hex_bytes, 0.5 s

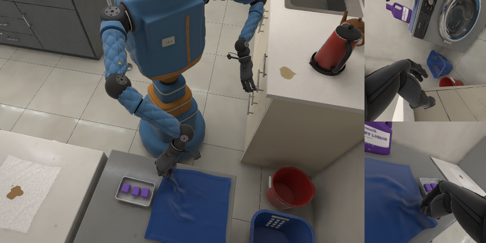R -62 982 349, 6 99 -10, -85 0 -53, 0, tips 15 43 123, 24 49 124, 6 55 126, -13 47 121. L 370 1021 873, 52 84 -12, 22 0 98, 55, tips 17 -11 124, 27 -82 125, 6 -82 125, -16 -83 121. Camera 1888, -1 85 53, 100 1 0

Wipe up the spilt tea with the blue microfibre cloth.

86772541F8257BC5FDFFF7F77FA80D80080080080080080080080080071C6134A98959267646537FF8188008017E78008007E77FF800800800
